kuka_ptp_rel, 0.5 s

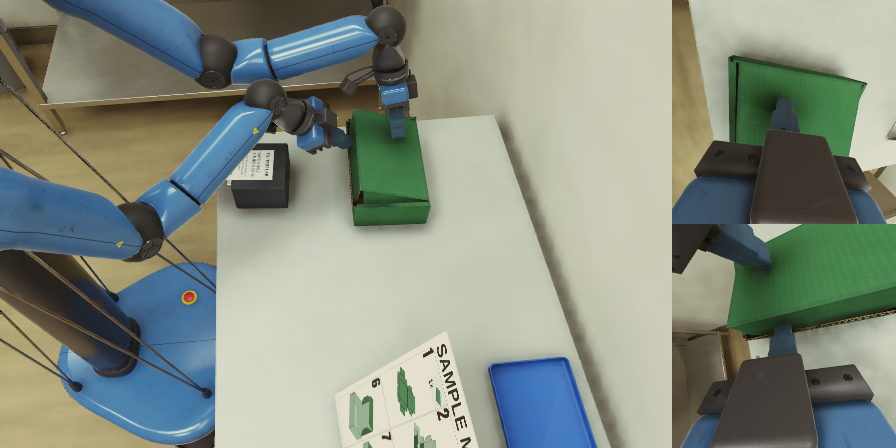R joints -45 21 85 -22 -70 53, 567 152 972, 65 14 -74, -5 -97 -23, 0. L joints 0 37 69 16 -97 2, 679 160 986, 16 -26 -95, -4 -96 26, 0. Torso joints 747. Base. Camera 482 -560 1827, 5 51 -86, 100 -9 0

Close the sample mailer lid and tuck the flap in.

R: PTP_REL {A1 -1.12, A2 -1.29, A3 2.93, A4 -0.45, A5 -1.92, A6 0.37}
R: GRIP(0.1)
L: PTP_REL {A1 0.01, A2 0.08, A3 -0.46, A4 -0.01, A5 0.37, A6 -0.11}
